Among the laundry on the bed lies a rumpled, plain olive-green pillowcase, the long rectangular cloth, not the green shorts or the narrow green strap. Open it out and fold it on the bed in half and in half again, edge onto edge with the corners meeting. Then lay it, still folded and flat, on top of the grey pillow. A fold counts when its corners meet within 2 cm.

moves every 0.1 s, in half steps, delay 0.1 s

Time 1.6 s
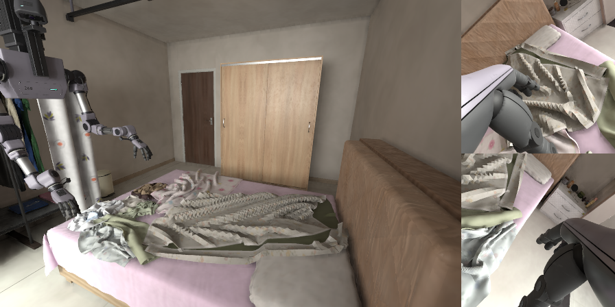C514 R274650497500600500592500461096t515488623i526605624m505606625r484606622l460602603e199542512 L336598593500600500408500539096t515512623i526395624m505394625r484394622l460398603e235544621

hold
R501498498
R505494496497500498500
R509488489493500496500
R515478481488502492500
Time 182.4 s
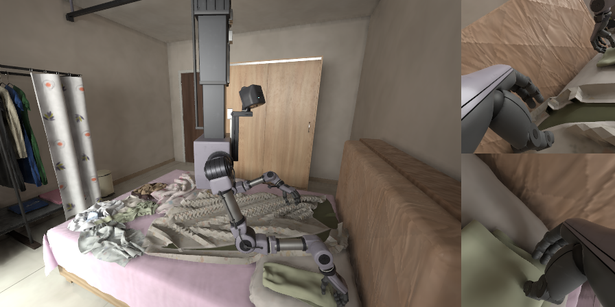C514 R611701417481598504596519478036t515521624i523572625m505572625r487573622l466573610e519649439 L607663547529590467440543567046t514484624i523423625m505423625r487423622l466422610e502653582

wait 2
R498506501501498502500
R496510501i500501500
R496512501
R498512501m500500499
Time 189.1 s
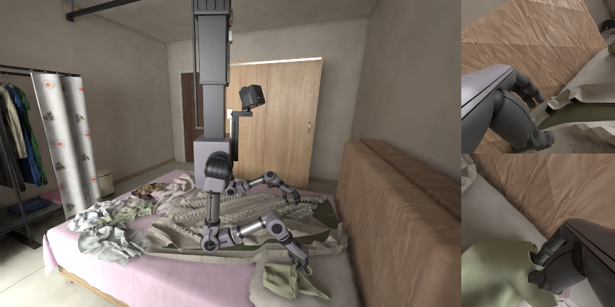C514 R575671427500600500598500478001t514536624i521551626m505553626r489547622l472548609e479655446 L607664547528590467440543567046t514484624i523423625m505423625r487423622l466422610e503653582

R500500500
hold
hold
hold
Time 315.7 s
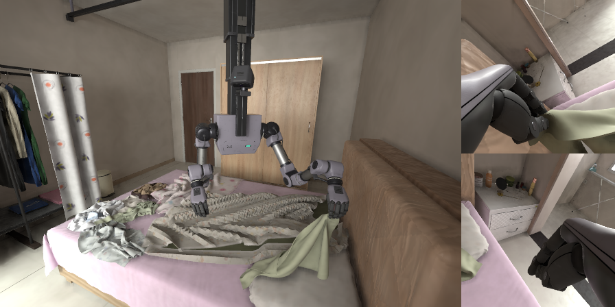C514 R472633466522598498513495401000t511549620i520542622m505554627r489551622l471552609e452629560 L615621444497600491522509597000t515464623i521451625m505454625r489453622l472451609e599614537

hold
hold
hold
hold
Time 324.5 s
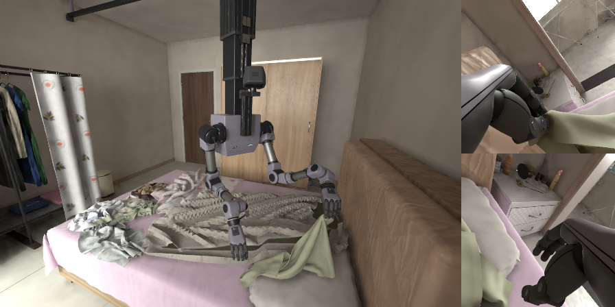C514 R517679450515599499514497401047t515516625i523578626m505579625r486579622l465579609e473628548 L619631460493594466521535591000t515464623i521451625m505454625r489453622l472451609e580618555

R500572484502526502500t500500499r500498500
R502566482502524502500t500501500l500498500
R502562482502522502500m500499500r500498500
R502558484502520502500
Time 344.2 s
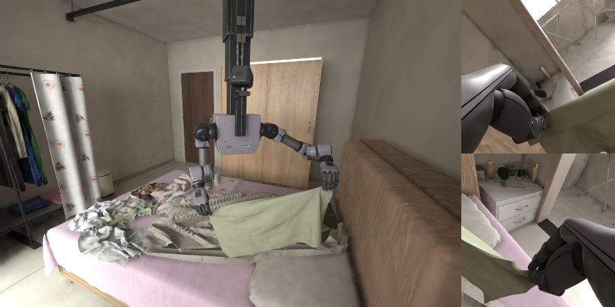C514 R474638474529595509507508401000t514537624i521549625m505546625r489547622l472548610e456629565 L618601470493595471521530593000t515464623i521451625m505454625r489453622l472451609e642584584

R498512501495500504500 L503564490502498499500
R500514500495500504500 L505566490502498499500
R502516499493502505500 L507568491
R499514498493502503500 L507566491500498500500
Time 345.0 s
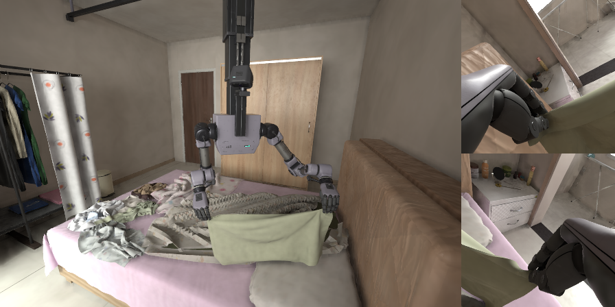C514 R473645472522597501506500400000t514537624i521549625m505546625r489547622l472548610e462627571 L619630464494596471517529594000t515464623i521451625m505454625r489453622l472451609e615614577

R494530472498504505500 L491544454498496501500
R490530468498504505500 L489536449
R490532468498504505500 L489536449497496499500
R491530467498504505500 L489532450
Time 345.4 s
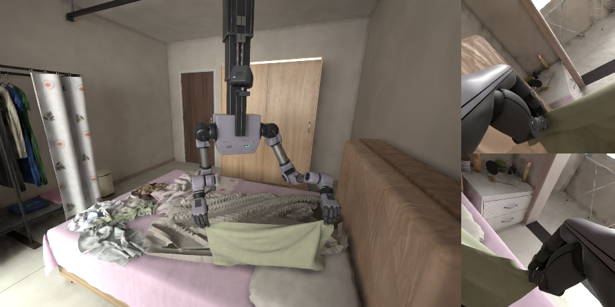C514 R471651466519598500503499400000t514537624i521549625m505546625r489547622l472548610e461628568 L617638455494595470516530594000t515464623i521451625m505454625r489453622l472451609e605620568

R492532469498504505500 L490532452497496499500
R492530469498504505500 L491530454
R491532467498504505500 L491532454498496501500
R490530468498504505500 L491530454
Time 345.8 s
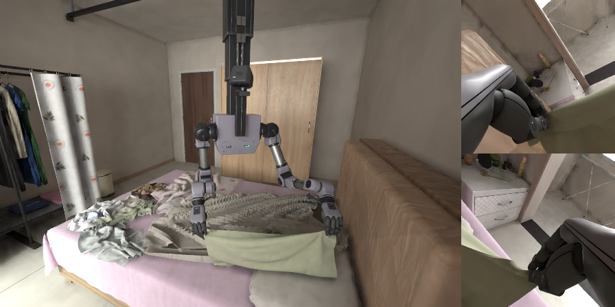C514 R469658459516599498500498400000t513537624i521549625m505546625r489547622l472548610e459629564 L615645444496595469514531594000t515464623i521451625m505454625r489453622l472451609e596623557

R490528468498504505500 L489530455
R491528467498502505500 L491530454497496499500
R491528467498502505500 L491532454
R490528468498504505500 L489530455
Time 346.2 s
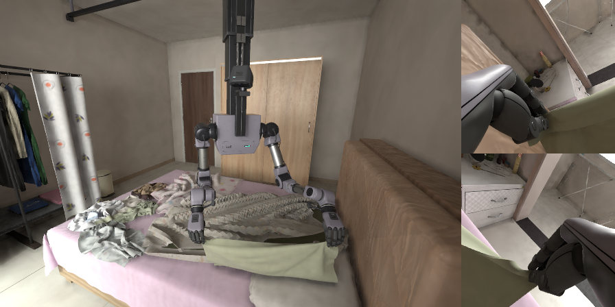C514 R467664452512599496498496400000t513537624i521549625m505546625r489547622l472548610e457629559 L613652434496595468511533594000t515464623i521451625m505454625r489453622l472451609e589622547

R490528468498504505500 L489530455497496499500
R492526469498504505500 L492526458
R492522475498504505500 L493522464
R497514486 L496512478
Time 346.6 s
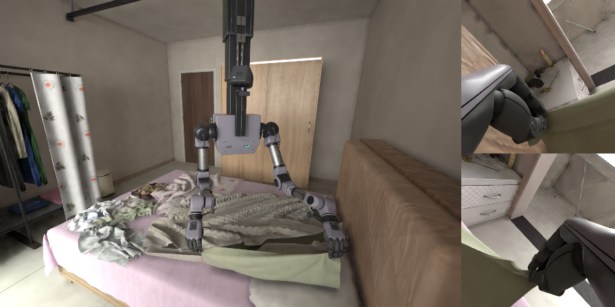C514 R465670445508600495496495400000t513537624i521549625m505546625r489547622l472548610e457630553 L611658425497594467510533594000t515464623i521451625m505454625r489453622l472451609e585620538

L500504494500498500500
R500500500
hold
hold
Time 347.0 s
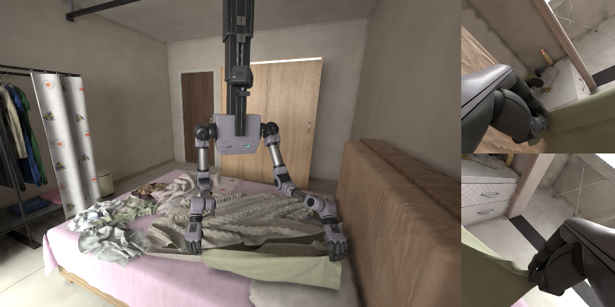C514 R464671444507600494495495400000t513537624i521549625m505546625r489547622l472548610e457630552 L610659423497594467509533594000t515464623i521451625m505454625r489453622l472451609e584619536

hold
hold
hold
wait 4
R502486510501498497500 L503482514500502500500
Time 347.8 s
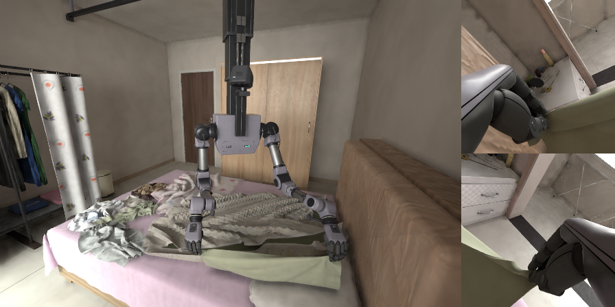C514 R464671444507600494495495400000t513537624i521549625m505546625r489547622l472548610e457630552 L610659423497594467509534594000t515464623i521451625m505454625r489453622l472451609e584619536

R504472520502496495500 L506462528
R505460528502496493500 L508450538503504501500
R505454530503496492500 L507444540
R507450529503496492500 L510438541503504501500
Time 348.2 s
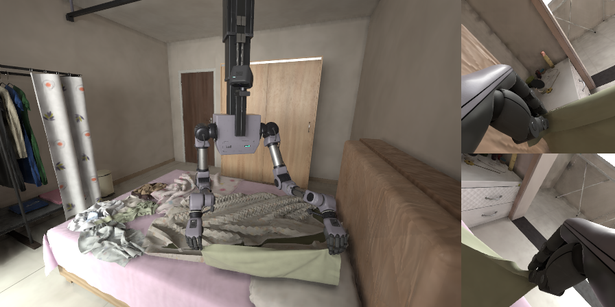C514 R465666448511599495497496400000t513537624i521549625m505546625r489547622l472548610e456630554 L611653428496594467511533594000t515464623i521451625m505454625r489453622l472451609e586620540

R509454529503494492500 L510442543504504500500
R509456529503494492500 L511442545504504499500
R506456528503496492500 L508440544503504501500
R507458529506496493500 L508438542503506501500
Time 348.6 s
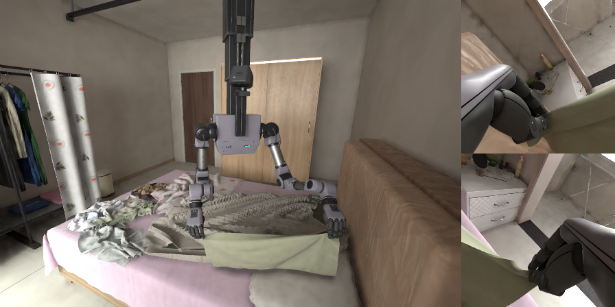C514 R467655454516599498500498400000t513537624i521549625m505546625r489547622l472548610e454629558 L614640438496595469513531594000t515464623i521451625m505454625r489453622l472451609e592622548

R508460531506496493500 L508438542
R508462531506496493500 L507434545503504501500
R507466529506496493500 L503436546501506502500
R508466527506496493500 L502434544
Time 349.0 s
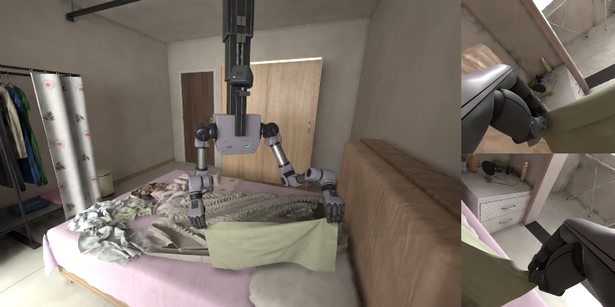C514 R469647461521598502503501400000t513537624i521549625m505546625r489547622l472548610e453629560 L615626447495595471516530594000t515464623i521451625m505454625r489453622l472451609e601620555

R508466527506496493500 L505434545501504502500
R508468527506496493500 L505436545501506502500
R508472527506498493500 L504442543500506500500
R505474524507498495500 L502448538500504500500
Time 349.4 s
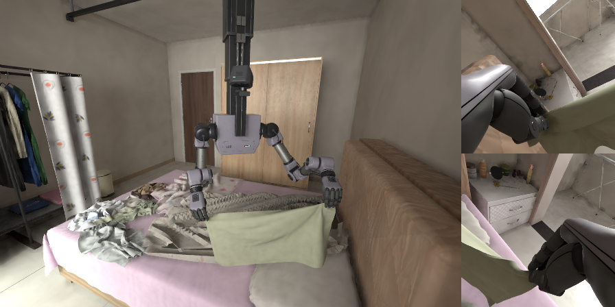C514 R471639467526596506506505400000t513537624i521549625m505546625r489547622l472548610e451629560 L615613457494595471519530593000t515464623i521451625m505454625r489453622l472451609e615614563

R503480518505498496500 L502458527501504502500
R501488508 L501476513
hold
R500500500
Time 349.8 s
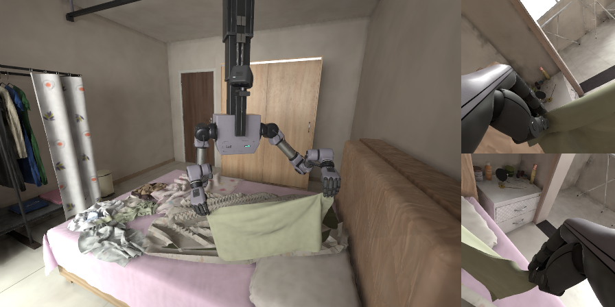C514 R472635471529595509507508401000t513537623i521549625m505546625r489547622l472548610e450629560 L616604463493595471521530593000t515464623i521451625m505454625r489453622l472451609e627605570

hold
hold
B498501500
B490506500
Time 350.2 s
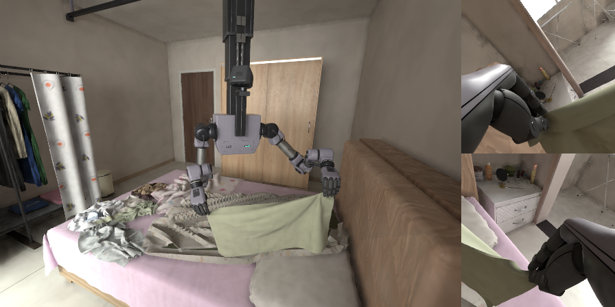C514 R472635471529595509507508401000t513537623i521549625m505546625r489547622l472548610e450629560 L616604463493595471521530593000t515464623i521451625m505454625r489453622l472451609e627605571

B477515500
B465523500
B458527499
B458527499
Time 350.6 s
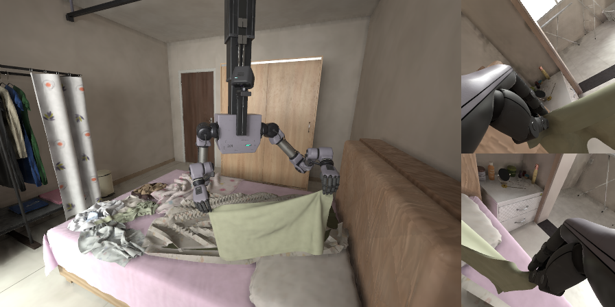C514 R476635483529595510507508401000t513537623i521549625m505546625r489547622l472548610e456629575 L620604475493595471521530593000t515464623i521451625m505454625r489453622l472451609e632605585

B466522500
B478514500
B491506500
hold
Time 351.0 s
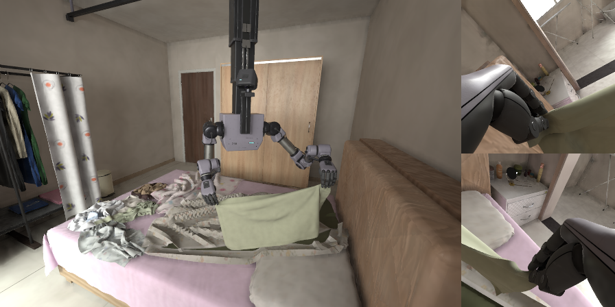C514 R482635498529595510507508401000t513537623i521549625m505546625r489547622l472548610e460629586 L625604490493595471522530593000t515464623i521451625m505454625r489453622l472451609e637605597

hold
hold
L501500504
hold
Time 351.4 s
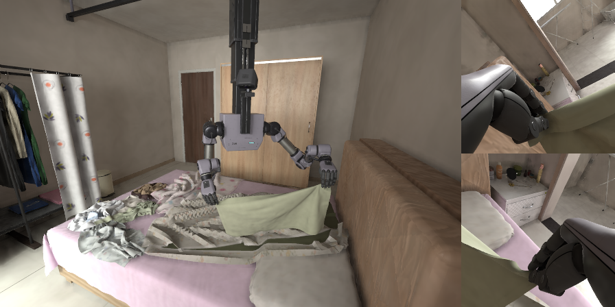C514 R481635497529595509507508401000t513537623i521549625m505546625r489547622l472548610e460629586 L625604489493595471522530593000t515464623i521451625m505454625r489453622l472451609e637605596

hold
hold
hold
hold
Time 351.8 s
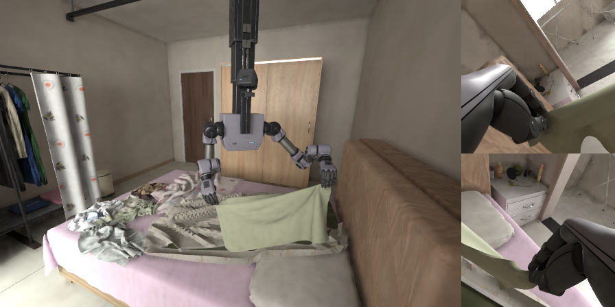C514 R481635497529595509507508401000t513537623i521549625m505546625r489547622l472548610e460629586 L625604489493595471522530593000t515464623i521451625m505454625r489453622l472451609e637605597

hold
hold
hold
R499500498 L499502498
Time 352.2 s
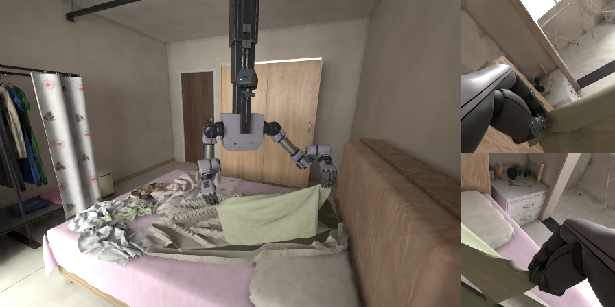C514 R482635497529595509507508401000t513537623i521549625m505546625r489547622l472548610e460629587 L625604489493595471522530593000t515464623i521451625m505454625r489453622l472451609e637605597

R495504487496500501500 L499518486500498500500
R490508474495500504500 L497536471
R486508465493502505500 L492548462500496500500
R487508462491502506500 L491554461
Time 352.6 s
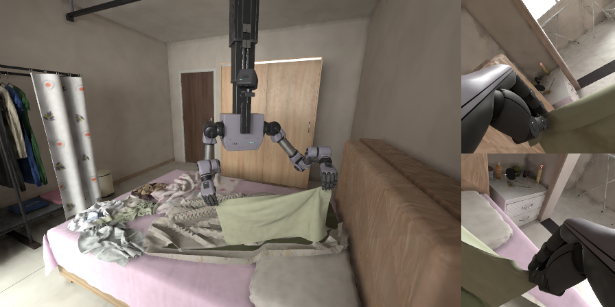C514 R481636495527596508507506400000t513537623i521549625m505546625r489547622l472548610e458629585 L625608486493595471521530593000t515464623i521451625m505454625r489453622l472451609e631610593

R488514464491502506500 L491554461501496497500
R487518466493502505500 L494552462501496497500
R488526468495502504500 L491548461499496498500
R490530469497502503500 L492542462498496501500
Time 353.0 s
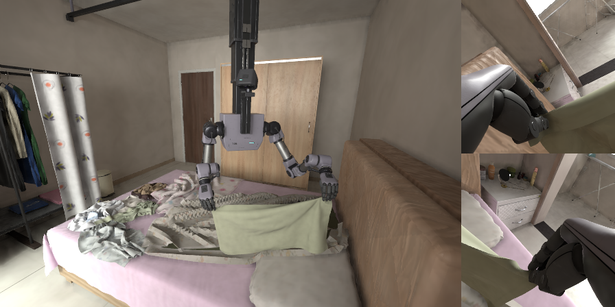C514 R478639487524597502505501400000t513537624i521549625m505546625r489547622l472548610e456629582 L623619477494596471518529594000t515464623i521451625m505454625r489453622l472451609e616618583

R493536471498504505500 L491544461
R493538471498504505500 L488544459497498499500
R493538471498504505500 L488542459497496499500
R489540472498504505500 L488546459
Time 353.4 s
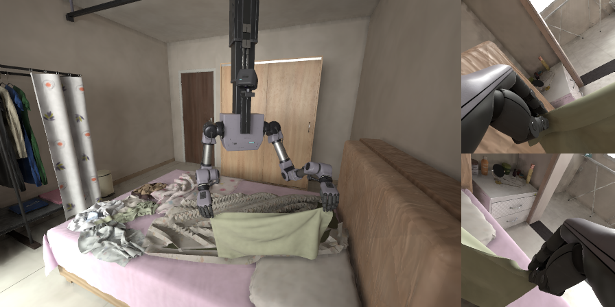C514 R476646480521598500503500400000t513537624i521549625m505546625r489547622l472548610e456629579 L621629469494595470517530594000t515464623i521451625m505454625r489453622l472451609e606621577

R490540474498504505500 L488546459497498499500
R492540473498502505500 L491546461497496499500
R492540473498502505500 L491546461
R492538473498504505500 L489544461
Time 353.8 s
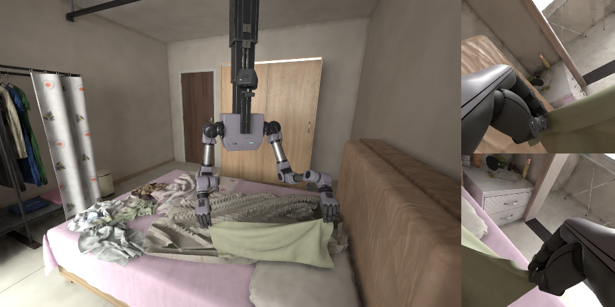C514 R474655474517599499501499400000t513537624i521549625m505546625r489547622l472548610e457629577 L619639460495595469514532594000t515464623i521451625m505454625r489453622l472451609e598621570

R492540473498504505500 L488544459498496501500
R494538472497504503500 L490542459
R492540473498504505500 L490546459497496499500
R490538474498504505500 L491546461
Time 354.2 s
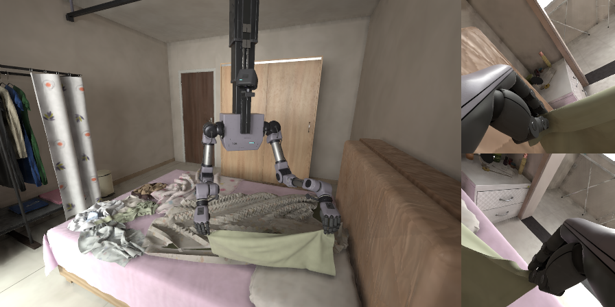C514 R472664468514599497499497400000t513537624i521549625m505546625r489547622l472548610e459629574 L617649451495595468512532594000t515464623i521451625m505454625r489453622l472451609e593619563

R490538474498504505500 L489548461498498501500
R491538476498504505500 L489544461498496501500
R493534477498502505500 L490540463
R493530481498502505500 L492534469497498499500
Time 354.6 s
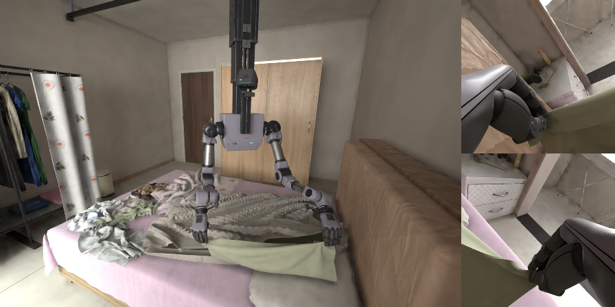C514 R469672462510599496496496400000t513537624i521549625m505546625r489547622l472548610e460629570 L615659442496594467510534594000t515464623i521451625m505454625r489453622l472451609e591616555

R496516489 L495518483
L499506496
hold
L500500500
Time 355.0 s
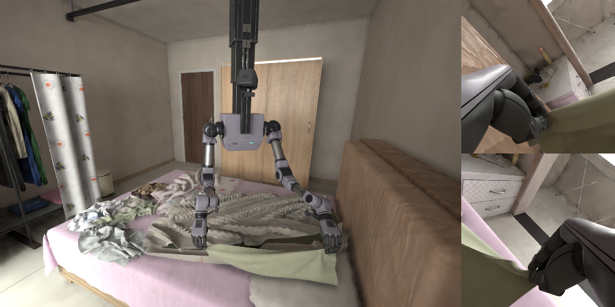C514 R468676460508600495495495400000t513537624i521549625m505545625r489547622l472548610e461629567 L613663438496594466510535593000t515464623i521451625m505454625r489453622l472451609e590613551

hold
hold
hold
R499500498 L499500498
